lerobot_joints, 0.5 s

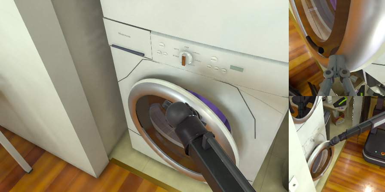R joints 36 130 157 -32 -76 -21, 646 -563 690, -11 -56 -82, -17 -80 57, 0. Torso joints 350. Camera 481 -38 1417, 39 -56 -73, -86 -50 -9
{"j1.pos": 36.3, "j2.pos": 129.7, "j3.pos": 157.1, "j4.pos": -32.4, "j5.pos": -76.0, "j6.pos": -20.6, "grip.pos": 0, "t1.pos": 349.6}

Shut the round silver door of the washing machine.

{"j1.pos": 40.2, "j2.pos": 134.1, "j3.pos": 161.1, "j4.pos": -29.4, "j5.pos": -70.1, "j6.pos": -31.0, "grip.pos": 0, "t1.pos": 350.1}
